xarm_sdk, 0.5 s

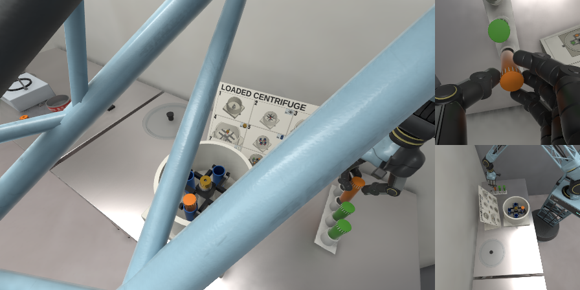R 331 -726 162, 0 0 -100, 86 51 0, 28, tips 0 -21 175, 30 16 176, 0 30 179, -30 16 176. Camera 111 -277 640, 66 -13 -74, -18 -98 1
arm.set_servo_cartesian([331.1, -725.7, 161.8, -179.8, 0.1, 120.4])
arm.set_gripper_position(155)
arm.move_thumb(0.0, -21.4, 174.9)
arm.move_index(30.3, 15.6, 175.6)
arm.move_middle(0.0, 29.6, 179.0)
arm.move_ring(-30.3, 16.1, 175.8)

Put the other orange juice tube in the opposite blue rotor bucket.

arm.set_servo_cartesian([330.4, -724.9, 196.9, -179.8, -0.1, 120.4])
arm.set_gripper_position(74)
arm.move_thumb(0.0, -21.1, 175.0)
arm.move_index(30.3, 20.5, 177.3)
arm.move_middle(0.0, 16.9, 175.8)
arm.move_ring(-30.3, 20.1, 177.3)
